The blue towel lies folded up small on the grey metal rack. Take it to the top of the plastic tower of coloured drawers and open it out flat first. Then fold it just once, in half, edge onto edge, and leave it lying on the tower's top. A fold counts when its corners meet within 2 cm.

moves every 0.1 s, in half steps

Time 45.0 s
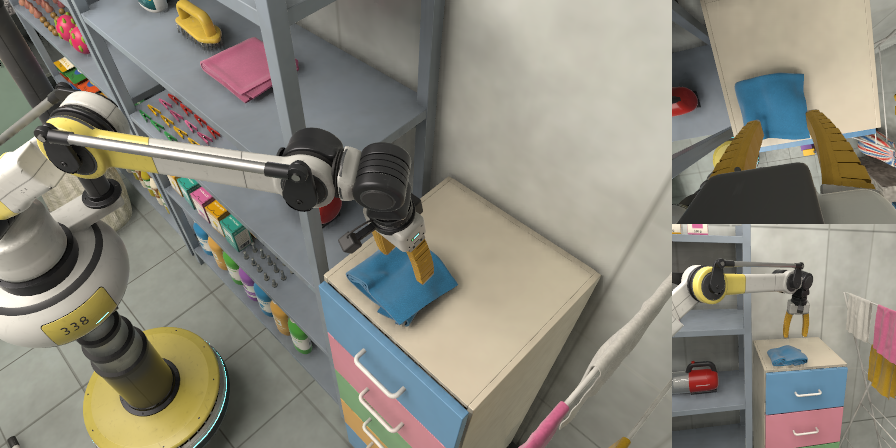C551 R519698382516598514567500426066e400630397

hold
R504504501500500498500
R510508499503500496500
R517514496505500495500
R523516497507500493500
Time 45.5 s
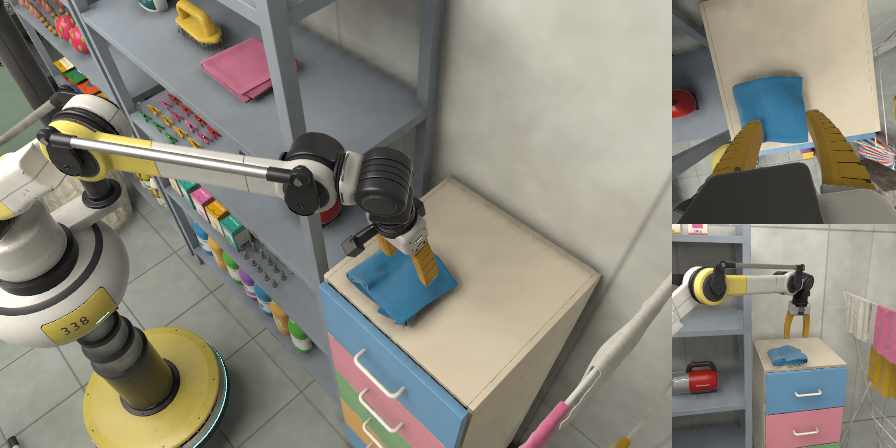C551 R521700382518597516567500426066e401631397

R529520496507500491500
R535524497509500491500
R535526495510500489500
R535524497510500489500
R535522497510502489500
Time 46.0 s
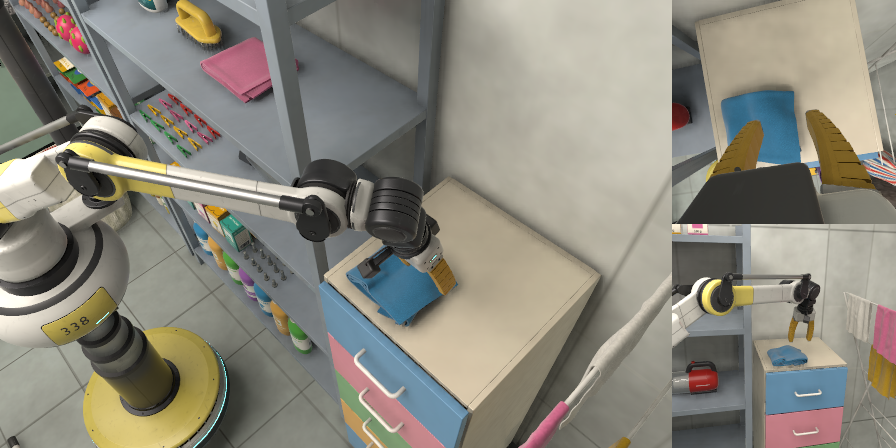C551 R530706381526594523567500426066e405639393

R537524497510502489500
R537526495510500489500
R535522497510500487500
R533520496508500489500
R527518498507500491500
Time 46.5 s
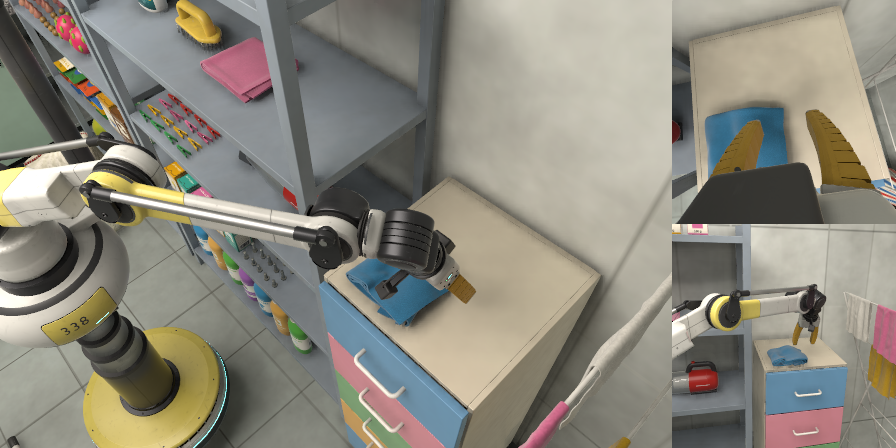C551 R539712379534589531567500425066e409652390

R520514499
R512510498505500497500
R508506499503500496500
hold
R500498500
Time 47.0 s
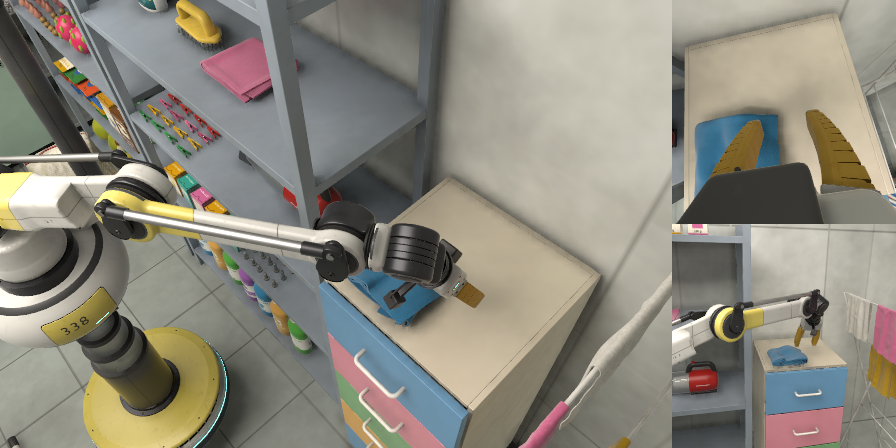C551 R542714379537587533567500426066e411659389

hold
R500500498500500500508
R505504495503502496500
R509506491505504495522
R514508486509506491500
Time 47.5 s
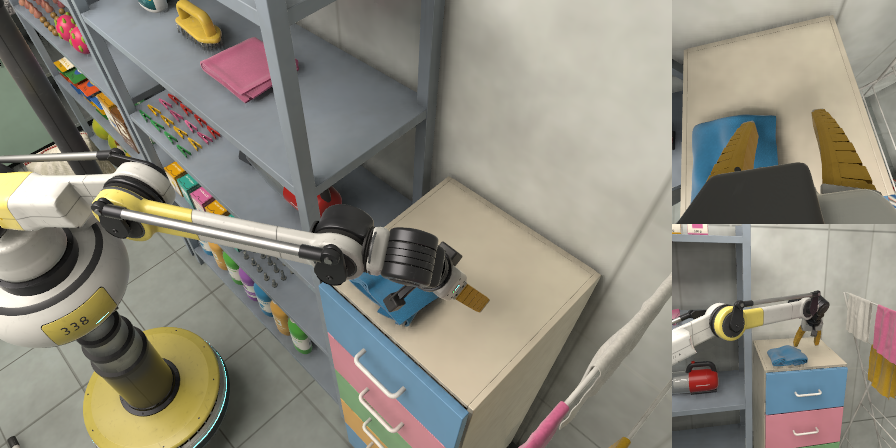C551 R543715378539585534566500425081e411658388

R517510482512508487515
R517512480512510485500
R515512480510510485508
R513510482510508487500
R510506487507504491500
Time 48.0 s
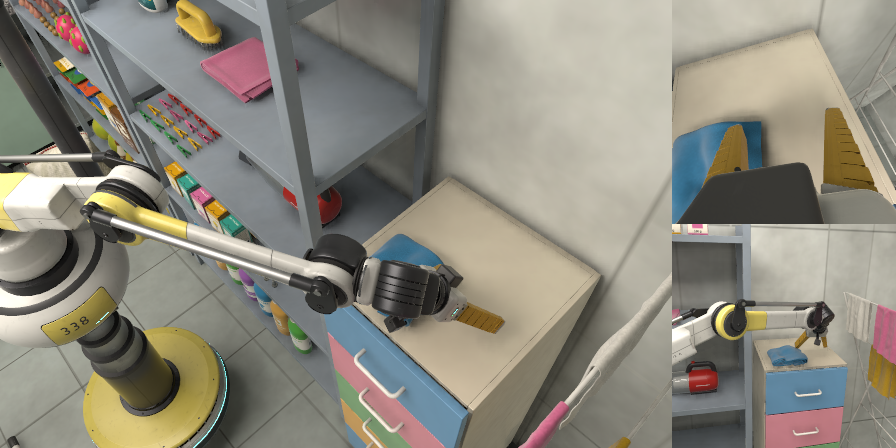C551 R547718373552576539560500420111e409656385

hold
R502502500
R500500500500502500500
hold
hold
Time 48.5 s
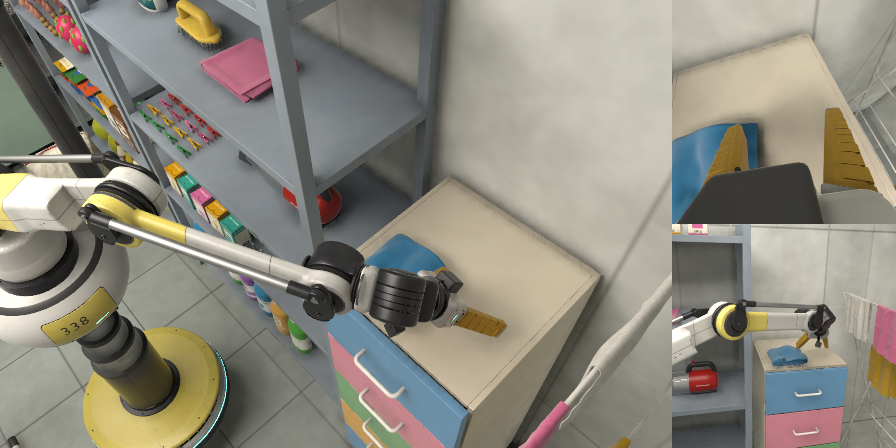C551 R548718372554574539558500419111e409656384

R500502500
R500506500
R500510500
R500512502
R500512502
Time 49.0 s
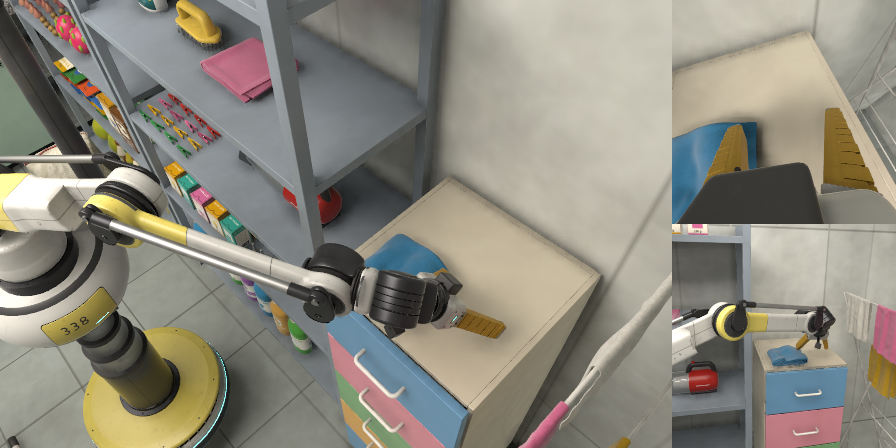C551 R548720373554574539558500419111e409656384

R502512500
R502514498
R500514500
R498512500
R500510500
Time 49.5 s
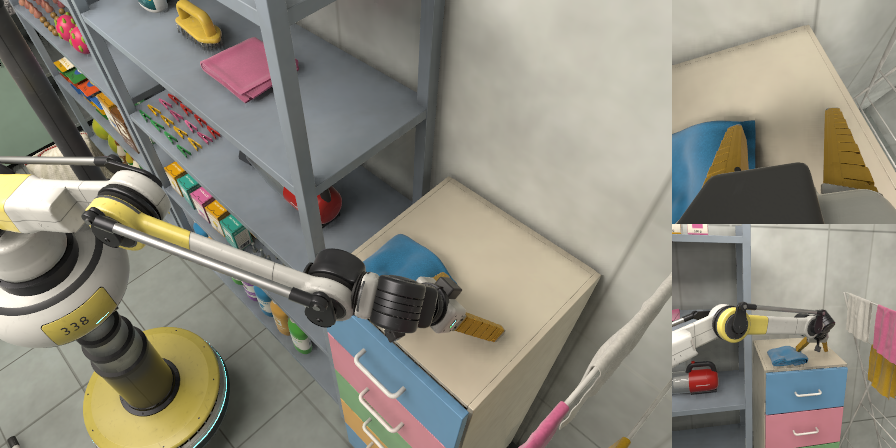C551 R548723373554574539558500419111e409658384

R502512500
R502512500
R500512500
R500512500
R500500500
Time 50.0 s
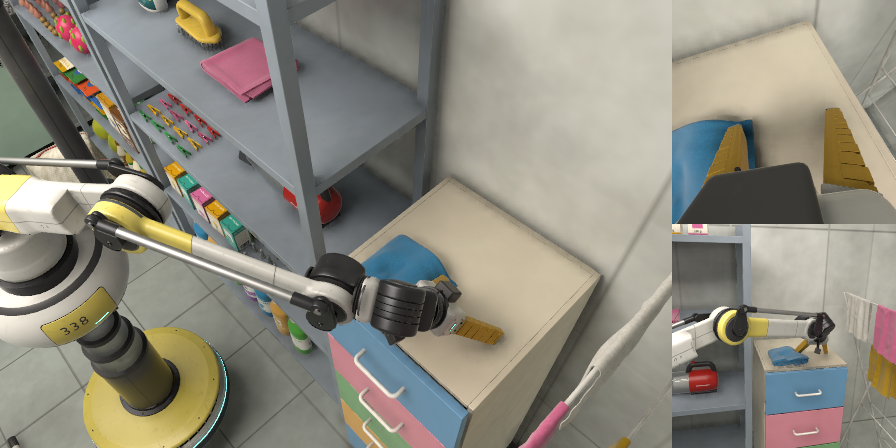C551 R548725373554574540558501419111e410660384

R502498500
hold
hold
hold
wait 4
R500504500
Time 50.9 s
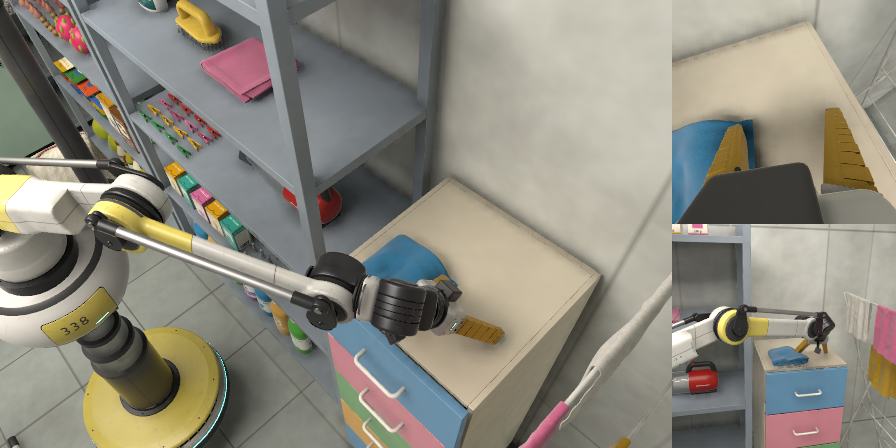C551 R548725373554574539558501419111e410660384

hold
hold
hold
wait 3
R502502500498500500492
hold
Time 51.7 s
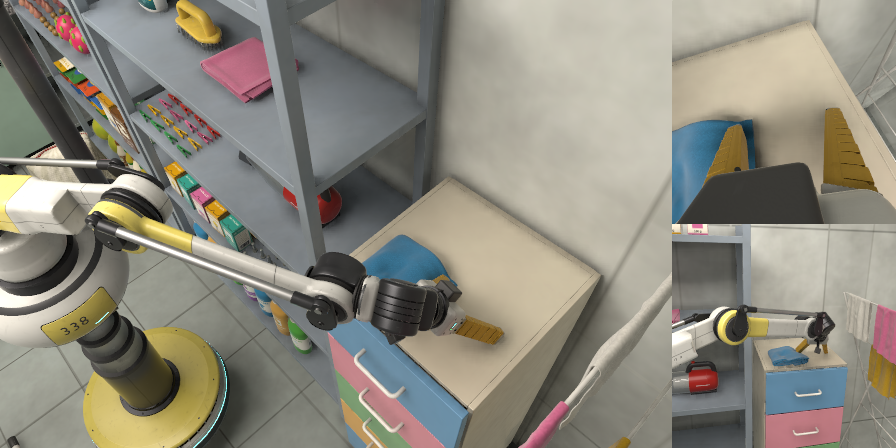C551 R548725373554574539558501419111e410660384

hold
hold
hold
R502504498
R504504499498500498492
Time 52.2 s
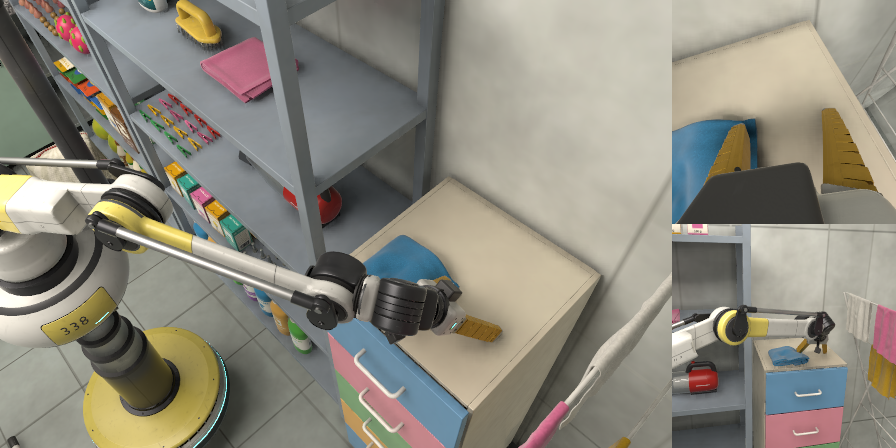C551 R548725373554574539558501419099e410660384

hold
hold
hold
R502504498498500500491
R504504499
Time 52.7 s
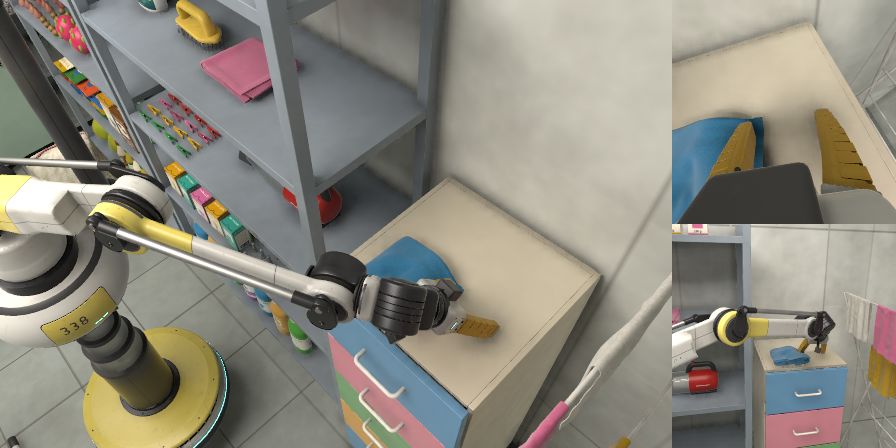C551 R548725373554575540558501419088e410661384

R505504497498500498500
hold
R504504499498500498492
hold
hold
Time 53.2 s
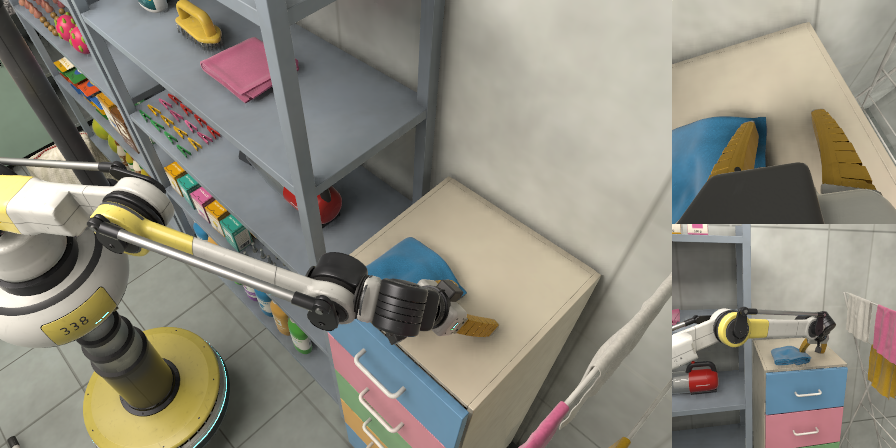C551 R548724373554574540559501419081e410661384

hold
R504504499498500500491
hold
hold
hold
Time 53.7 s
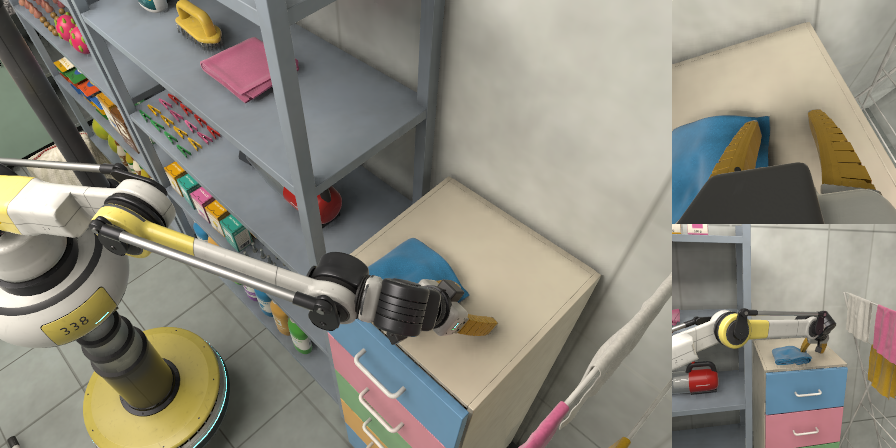C551 R548724373553574540559502419072e410663384

R504504499498500498491
hold
hold
R502504498
R502504498498500500491
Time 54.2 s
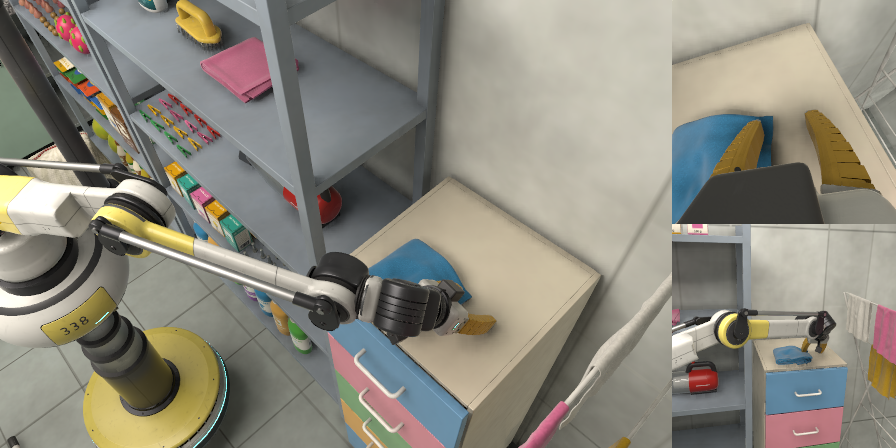C551 R549724372554574540559501419060e410663384

R505504497
hold
hold
R502504498498502498492
hold
